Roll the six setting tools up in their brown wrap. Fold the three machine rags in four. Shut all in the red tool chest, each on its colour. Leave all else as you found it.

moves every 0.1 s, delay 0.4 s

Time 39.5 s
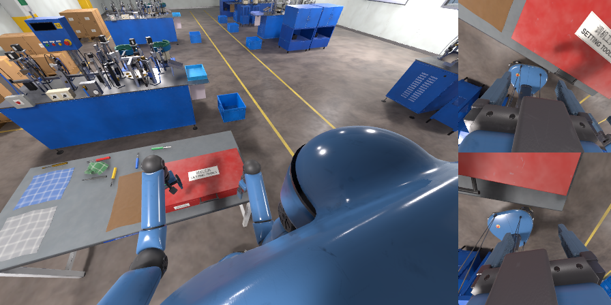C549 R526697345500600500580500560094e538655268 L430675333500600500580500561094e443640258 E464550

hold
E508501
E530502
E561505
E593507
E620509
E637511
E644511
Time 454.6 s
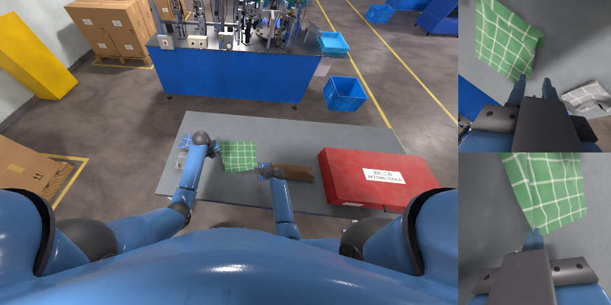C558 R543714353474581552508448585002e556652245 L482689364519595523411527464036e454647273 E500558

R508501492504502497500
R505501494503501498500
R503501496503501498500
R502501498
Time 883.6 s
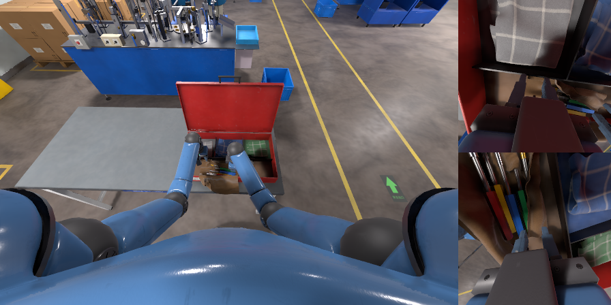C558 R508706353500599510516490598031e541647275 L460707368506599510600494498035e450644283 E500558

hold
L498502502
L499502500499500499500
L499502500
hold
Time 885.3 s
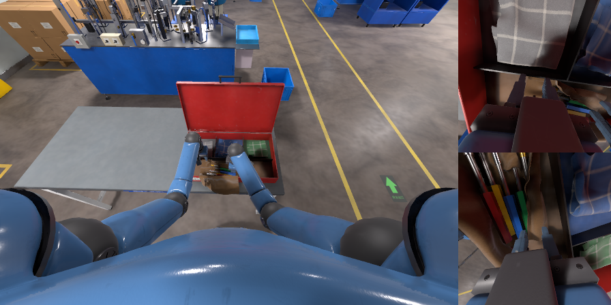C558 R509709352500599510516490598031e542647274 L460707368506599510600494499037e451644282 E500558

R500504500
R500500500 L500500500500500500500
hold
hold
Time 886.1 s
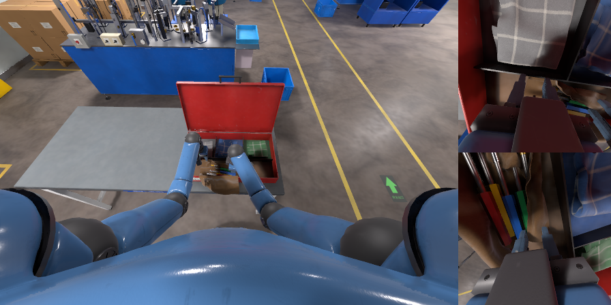C558 R509711352500600510516490598031e543647274 L460707367506599510600494499037e451644282 E500558

L500500500
L499499498499500500500
L499499496
L499499496498500500500
L499501497
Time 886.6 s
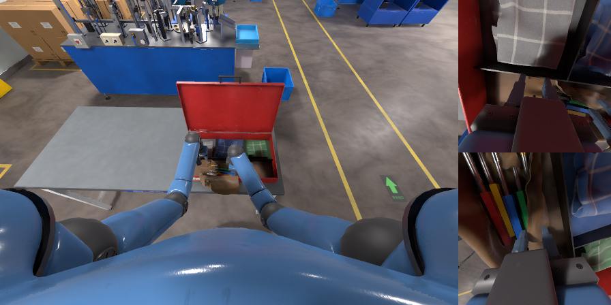C558 R509711352500599510516490598031e543647274 L460707367506599510600494499037e451644282 E500558

L499503499
L499505499
L499505499
L499505500
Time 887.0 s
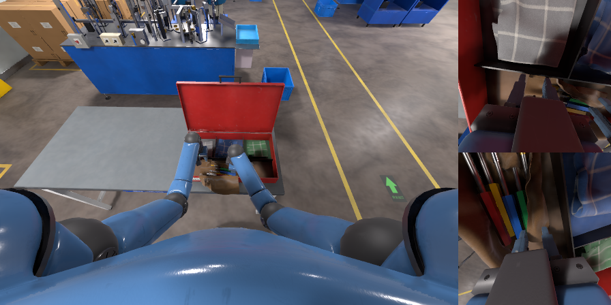C558 R509711352500600510516490598031e543647274 L460707366506600508600494499037e451644282 E500558

L500505500
L500505500
L499506500
L499505500
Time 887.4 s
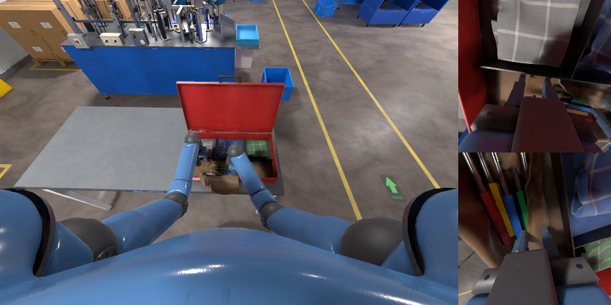C558 R509711352500600510516490598031e543647274 L460708366506600507600494499037e451644282 E500558

L500505500
L500506500
L500505500
L499505500
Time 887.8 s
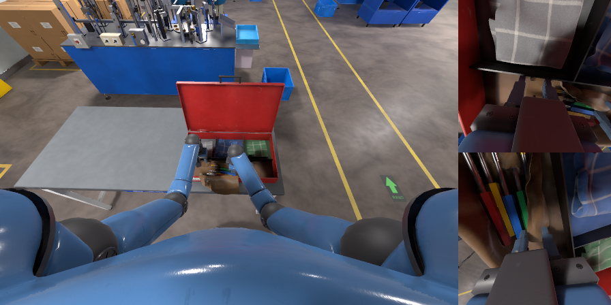C558 R509711352500599510516490598031e543647274 L459711366506600507600494499037e451644282 E500558

L499505500
L500505500
L500504501
R500500500 L500500500
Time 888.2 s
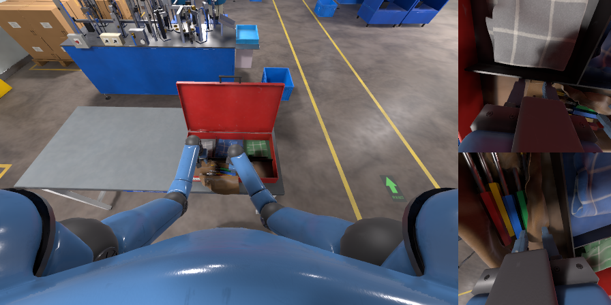C558 R509711352500599510516490598031e543647274 L459713366506600507600494499037e451644282 E500558

hold
hold
hold
hold
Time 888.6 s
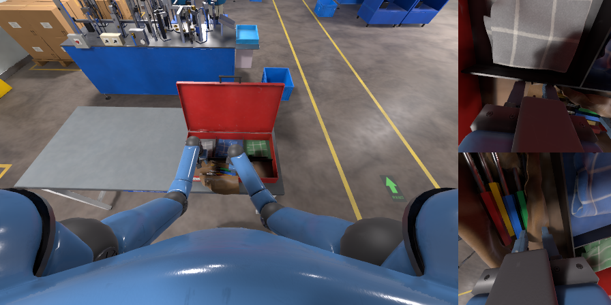C558 R509711352500599510516490598031e543647274 L459715366506600507600494499037e451644283 E500558

hold
hold
hold
L500501501500501500495
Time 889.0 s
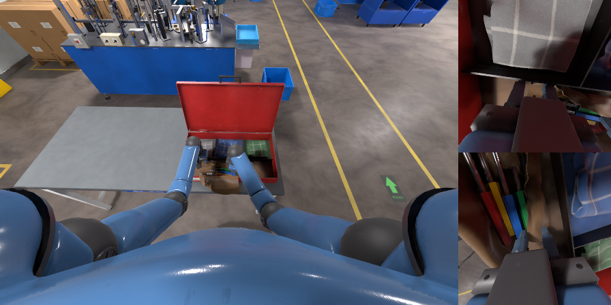C558 R509711352500599510516490598031e543647274 L459715366506600507600494499037e451644282 E500558

hold
L501501501501500500493
L502501500
L502501500500500500493
L503501500
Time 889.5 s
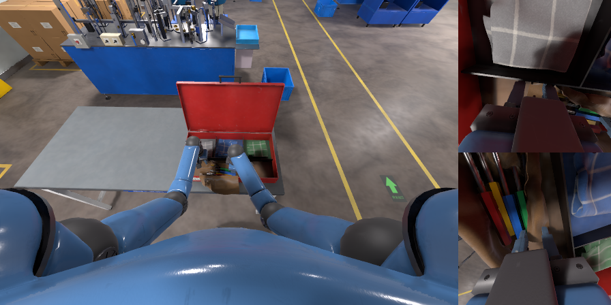C558 R509711352500599510516490598031e543647274 L459715366506600507600494498037e451644283 E500558

L503501500500500500493
hold
L502501499500500500494
hold
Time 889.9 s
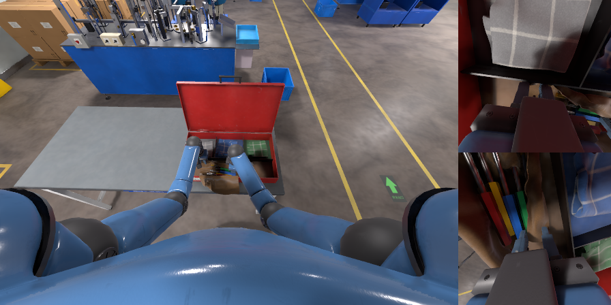C558 R509711352500599510516490598031e543647274 L460715366505600507600495499023e451644283 E500558

L501502499500500500497
L502502500
L502501499500500500497
hold
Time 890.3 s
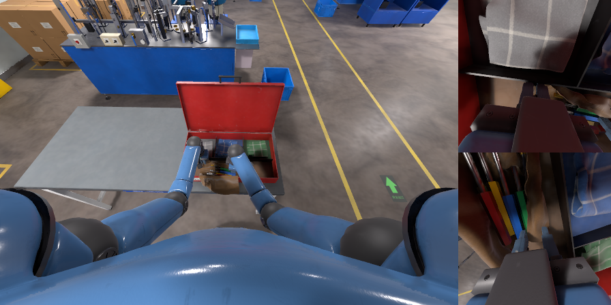C558 R509711352500599510516490598031e542647274 L460715366505600507600495499011e451644283 E500558

L501502500
hold
L501501499499500500497
hold
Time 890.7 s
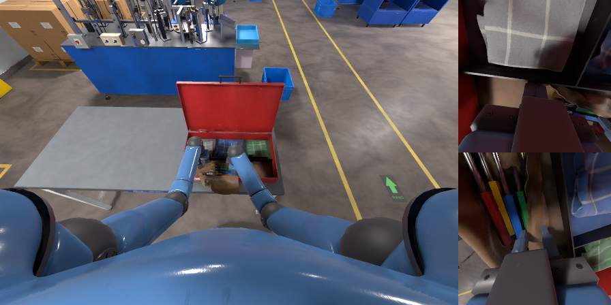C558 R509711352500599510516490598031e543647274 L461715366506600508600495499005e451644283 E500558

L500502500500500500500
hold
hold
R500500500500500500496
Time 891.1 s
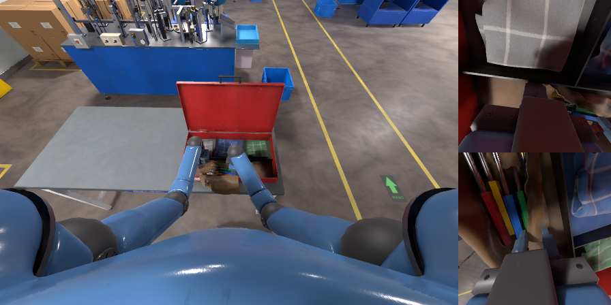C558 R509711352500599510516490598031e543647274 L462715366506600507600494499004e451644283 E500558

R500500500499500500493
hold
R500500499499500500493
R499500499
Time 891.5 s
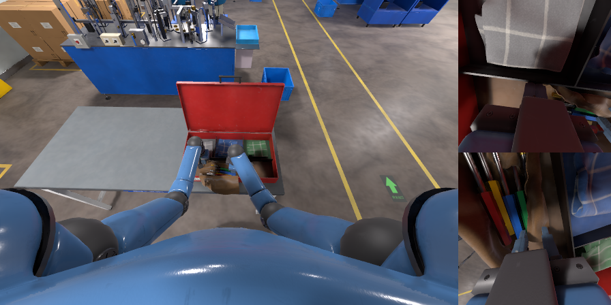C558 R509711352500599510516490598031e543647274 L462715366506600507600494499004e451644283 E500558

R499500499499500500494
R499500498
R499500498499500500497
R500500499
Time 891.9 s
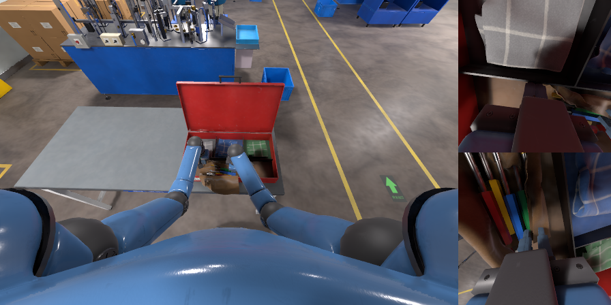C558 R509711351500600509516492598017e542646274 L462715366506600507600494499004e451644283 E500558

R500500499499500500497
R500500499
R500500498499500500500
hold
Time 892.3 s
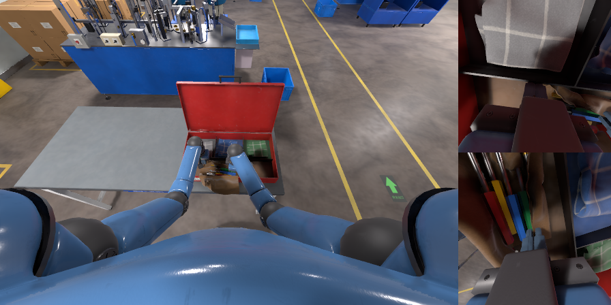C558 R509710351500600507516493598006e542646275 L462715366506600507600494499004e451644283 E500558

R500501499499500500497
hold
hold
hold
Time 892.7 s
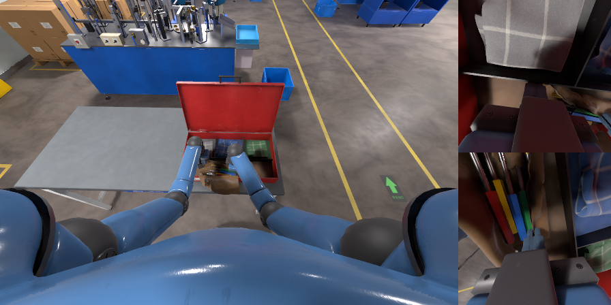C558 R509710350500600506516494598003e542646275 L462715366506600507600494499004e451644283 E500558

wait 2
R500499501499499500500 L499499499
R501497502 L499497498
R501496503499499500500 L500495499
R500494503499498500500 L500493499
R500493503499498500500 L500492498
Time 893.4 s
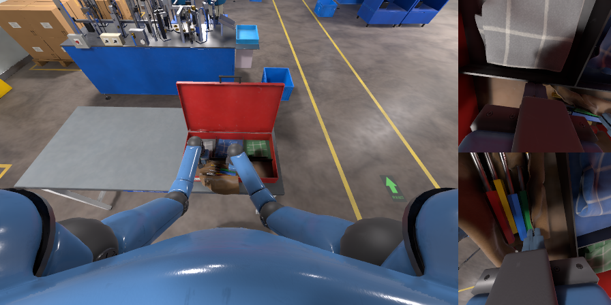C558 R509710350500600506517494598003e542646275 L462715366506600507600494499004e451644283 E500558

R501493503499498500500 L500492499
R501493504 L500493499
R500494504498499499500 L500492498
R500494503498498499500 L500492499
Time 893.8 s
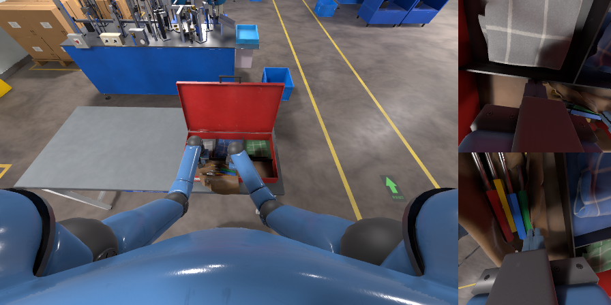C558 R509709351500600504514496599003e542646276 L461713365506600507600494499004e451644282 E500558

R500494503499498500500 L500492499
R500494502499498500500 L500492499
R500494502 L500494499
R500495502499499500500 L500495499
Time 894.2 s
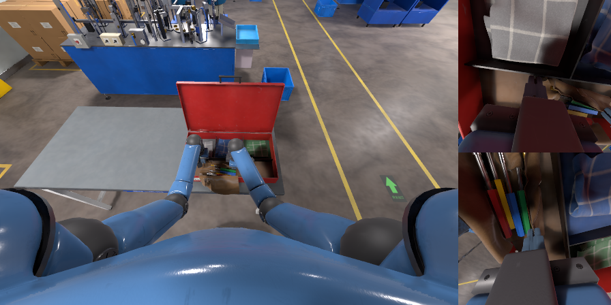C558 R509706353500600502512498599003e541645279 L461710365506600507600494499004e451645281 E500558

R500497501 L500496499
R500498500
hold
hold
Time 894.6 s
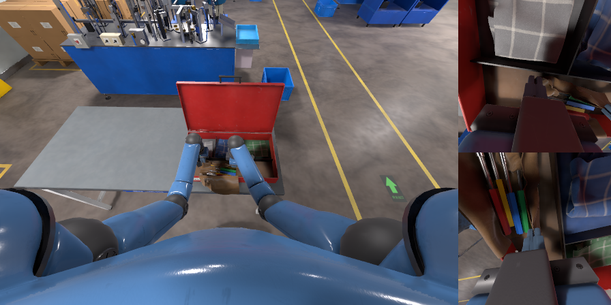C558 R509703354501600501510499600003e541644280 L461707364506600507600494499004e451645280 E500558

hold
hold
hold
R501500499
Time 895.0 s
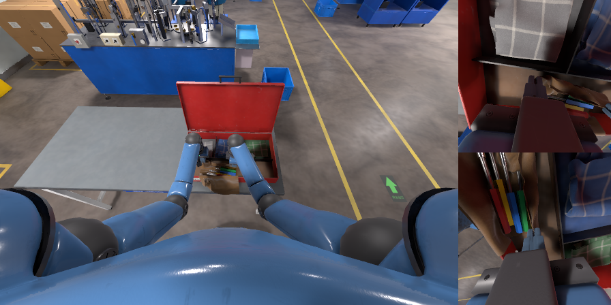C558 R509702354501600500509500600003e540643281 L461706364506600507600494499004e451645280 E500558

R502499498
R502499498
hold
hold
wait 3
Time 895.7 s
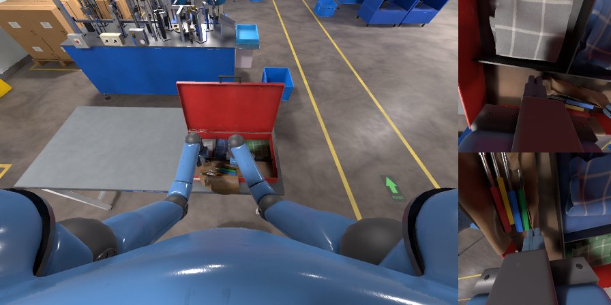C558 R510702353501600500509500600003e541644280 L461706364506600507600494499004e451645280 E500558

R500499502 L500498500
R501498504500499500500 L499497500
R501497505 L499496500
R501498504 L499496500
R501498504500499500500 L499496499499500500500
R501497505 L499496499
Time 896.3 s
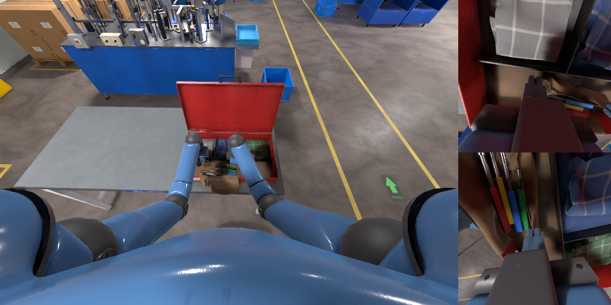C558 R510702354501600500509500600003e541644281 L461705364506600507600494499004e451645280 E500558

R501496505500499500500 L499496500
R500496504 L499496500
R500497504 L499496500499500501500
R500497505500499500500 L500496500
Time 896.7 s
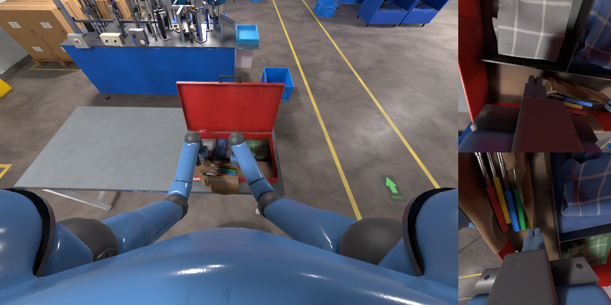C558 R510701356501600500507500600003e540643282 L461704364506600506600494499004e451645280 E500558

R500496505 L500495501
R500496504500499500500 L499495500
R501496504 L499496500
R501496504500499500500 L499496499
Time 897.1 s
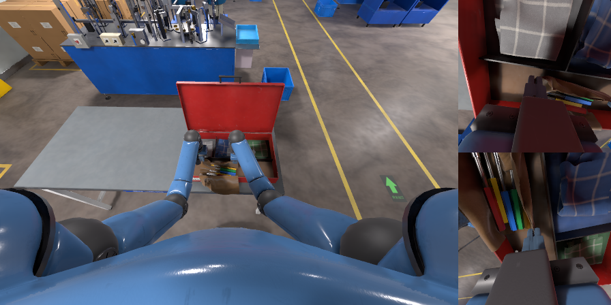C558 R510700358501600500507500600003e540642284 L461702364505600506600495499004e451645280 E500558

R500496504 L499495500499500500500
R500496504500499500500 L499496500
R501496504501498500500 L499496500
R501496504 L500496499
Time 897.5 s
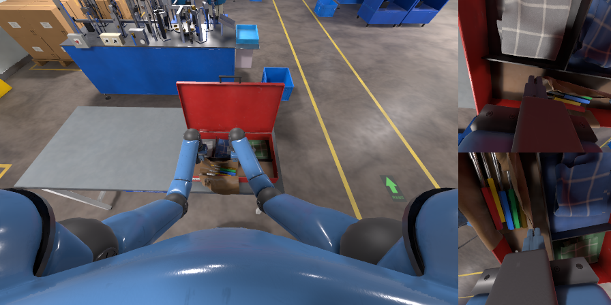C558 R511698360501600500505500600003e540641286 L460700364505600505600495499004e451644281 E500558

R501496504500499500500 L500495500
R501495504 L499495500
R501495504500499500500 L499496500499500500500
R501496504 L499496500
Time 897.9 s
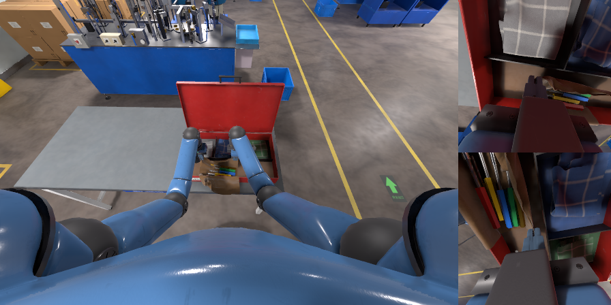C558 R511697362501600500503500600003e539640288 L460698364505600505600495499004e451644281 E500558

R500496503500499500500 L499496501
R500496502 L500497501
R500497501500499500500 L500498500
hold
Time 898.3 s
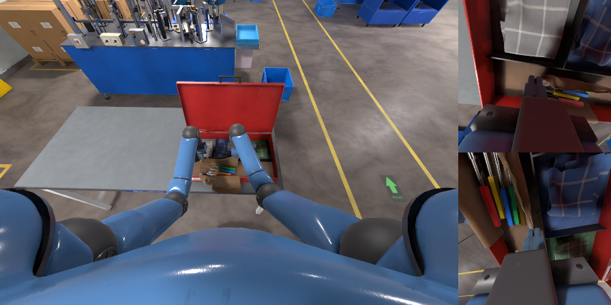C558 R511695364500600500502500600003e539639289 L460697364506600504600494499004e451644282 E500558

hold
hold
hold
hold
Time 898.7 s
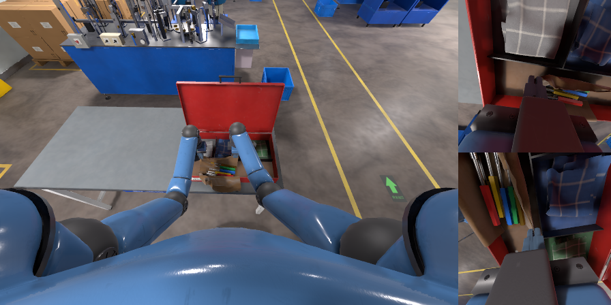C558 R511694365500600500501500600003e539638290 L460696365506600504600494499004e451644282 E500558

hold
R500497500 L500497500
R501495500 L500495500
R501494500 L500494499
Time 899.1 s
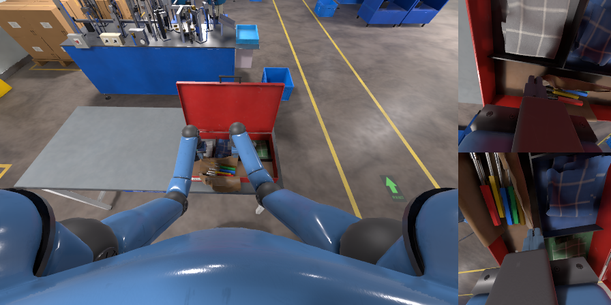C558 R511694365500600500501500600003e539638290 L460696365506600504600494499004e451644282 E500558

R500493500 L500493499
R500492500 L500492499
R500492500 L500492500
R500493500 L500493500
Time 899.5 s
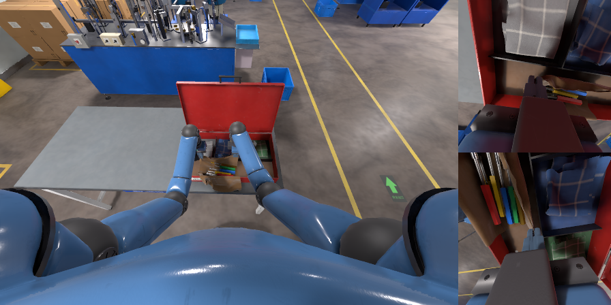C558 R511693365500600500501500600003e539638290 L460694365506600504600494499004e451644283 E500558

R500492500 L500492500
R500492500 L500492499
R500492500 L500492499
R500492500 L499493499
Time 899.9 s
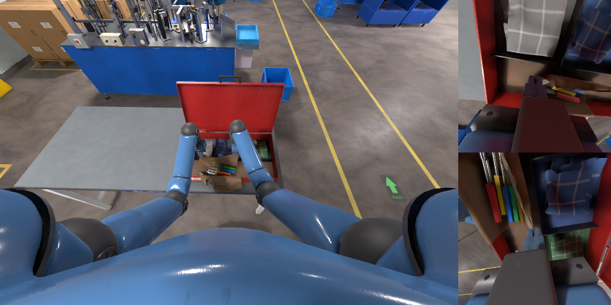C558 R511690365500600500501500600003e539638291 L460691364506600504600494499004e451644283 E500558

R500492500 L499493499
R500492500 L500494499
R500493500 L500494500
R501495500500501500500 L500495500
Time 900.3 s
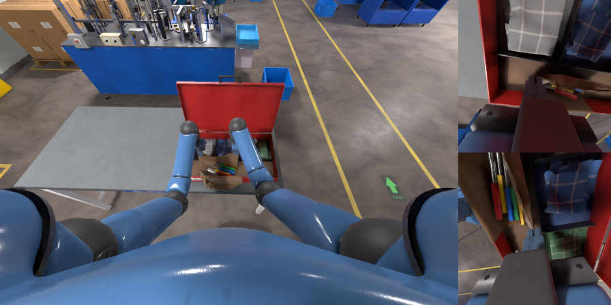C558 R511687365500600500501500600003e539638291 L460688364506600504600494499004e451643283 E500558

R500496500 L500496500
hold
R500499499
hold
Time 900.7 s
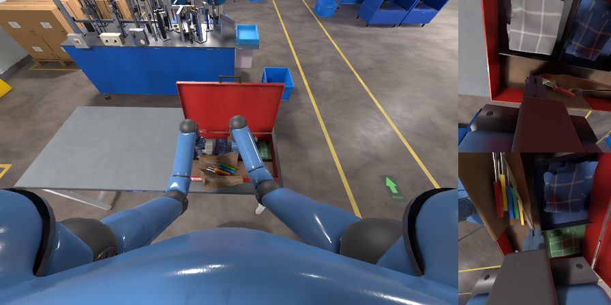C558 R511684365500600500501500600003e538638292 L460686364506600504600494499004e451643283 E500558

hold
hold
hold
hold
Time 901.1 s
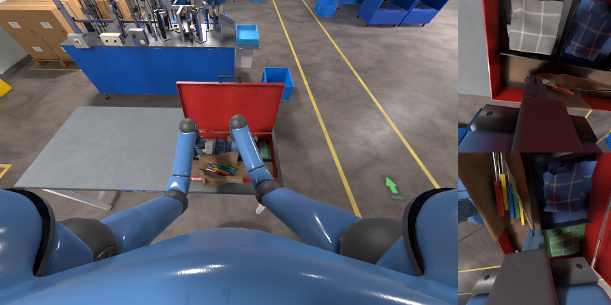C558 R511683365500600500502500600003e538637292 L460685364506600504600494499004e451643284 E500558

R500502501 L500500499
R501505503 L501501499
R501507504 L502502500
R500509505499499500500 L502503500
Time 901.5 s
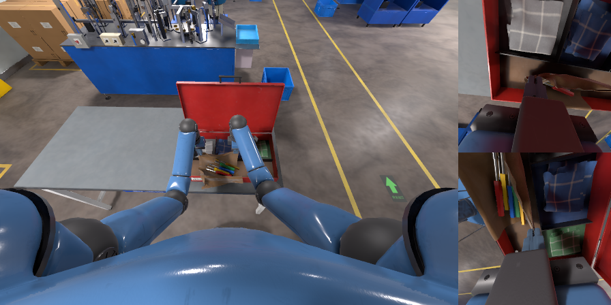C558 R511683365500600500502500600003e538638292 L460685364506600504600494499004e451643284 E500558

R500510505 L502504500
R500509505499500500500 L501504499
R500510504 L501504499
R500510503499500500500 L501503499
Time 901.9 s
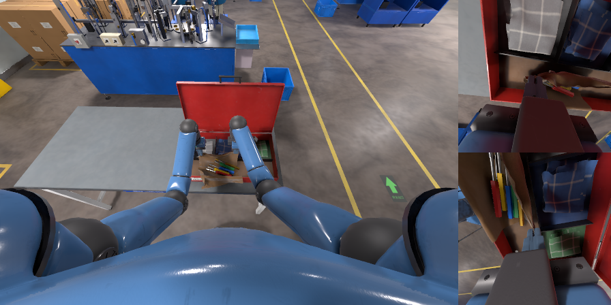C558 R511686367500600500502500600003e538637292 L460686364506600504600494499004e451643284 E500558

R500510503 L501503499
R500510504 L501504500
R501510504499500500500 L501504500
R501510504 L501503500
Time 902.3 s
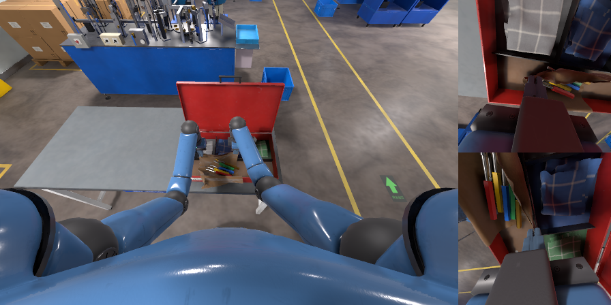C558 R511691369500600498501502600003e538635295 L461688364506600504600494499004e451643283 E500558

R501510504499499500500 L501504500
R501510503 L501504500
R501510502499500500500 L500504500
R501511502 L500504500
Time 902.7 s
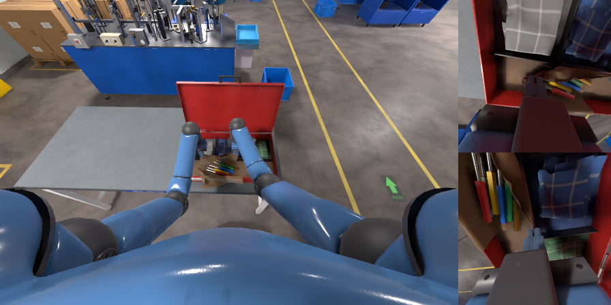C558 R511696371500600496501504600003e537634297 L461690364506600504600494499004e451644283 E500558

R501510502499500500500 L500504500
R501509502 L500504501
R500507502 L500503501
R500504501 L500502500
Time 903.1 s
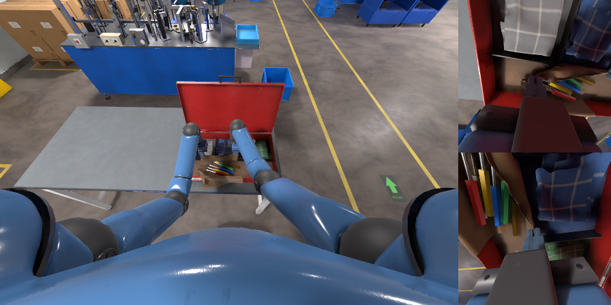C558 R512700372500600495501505600003e537631300 L461692364506600504600495499004e452644283 E500558

hold
R500500500
hold
hold
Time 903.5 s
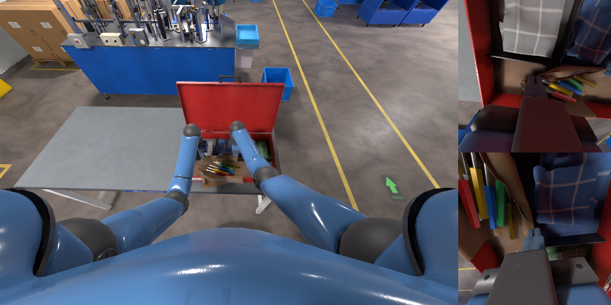C558 R512704373500600494501506600003e537629302 L462694365506600504600495499004e452644283 E500558

R500500500499500500514
R500500499499500500509
R501499499500500500500
hold
R500500500
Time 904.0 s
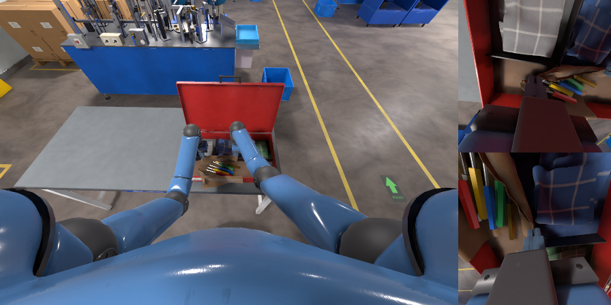C558 R512705373500600494501506600003e536629303 L462694364506600504600495499004e452644283 E500558

hold
hold
hold
hold
